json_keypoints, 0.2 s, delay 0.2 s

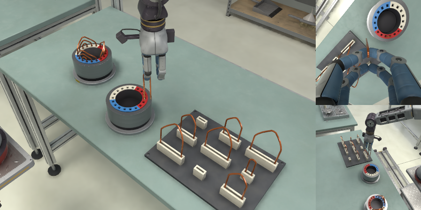R 714 -297 1095, 0 -1 -100, 66 75 0, 0, tips 18 -5 145, 18 5 145, -18 7 145, -18 -7 146. Base. Camera 222 -743 1636, 53 47 -71, 66 -75 1
{"arm": {"points": [713.4, -295.9, 1215.4, 707.0, -304.0, 1095.4, 720.2, -289.0, 1095.4], "thumb": [18.4, -5.2, 145.2], "index": [18.4, 5.2, 144.8], "middle": [-18.4, 6.8, 145.4], "ring": [-18.4, -6.7, 145.8]}, "base": [0.0, 0.0, 0.000]}

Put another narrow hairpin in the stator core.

{"arm": {"points": [722.9, -238.9, 1216.1, 717.9, -248.2, 1096.1, 727.8, -230.8, 1096.1], "thumb": [18.4, -3.2, 144.2], "index": [18.4, 3.6, 144.1], "middle": [-18.4, 4.7, 144.5], "ring": [-18.4, -4.5, 144.8]}}
